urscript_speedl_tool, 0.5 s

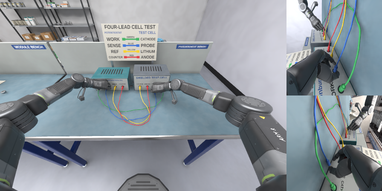R 95 491 577, -4 71 70, -100 0 -6, 12, tips 15 28 124, 15 66 125, 7 43 74, -10 41 66, -21 39 59. L -285 474 591, 2 72 70, -100 0 3, 14, tips 14 -27 124, 16 -67 125, 6 -43 74, -10 -40 66, -21 -39 60. Base. Head 0 40. Camera 523, 0 68 73, 100 0 0

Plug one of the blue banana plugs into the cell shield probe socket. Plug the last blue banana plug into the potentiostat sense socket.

speedl(in_tool([0.018, 0.001, 0.019, -0.01, 0.01, -0.01]), a=5) # right
rq_move(223) # right
set_thumb([0.000, 0.000, 0.000]) # right
set_index([0.000, 0.000, 0.000]) # right
set_middle([0.000, 0.000, 0.000]) # right
set_ring([0.000, 0.000, 0.000]) # right
set_little([0.000, 0.000, 0.000]) # right
speedl(in_tool([0.000, 0.000, 0.000, 0.00, 0.00, 0.00]), a=5) # left
rq_move(219) # left
set_thumb([0.000, 0.000, 0.000]) # left
set_index([0.000, 0.000, 0.000]) # left
set_middle([0.000, 0.000, 0.000]) # left
set_ring([0.000, 0.000, 0.000]) # left
set_little([0.000, 0.000, 0.000]) # left
set_base([0.000, 0.000, 0.000])
set_head([0.00, 0.00])
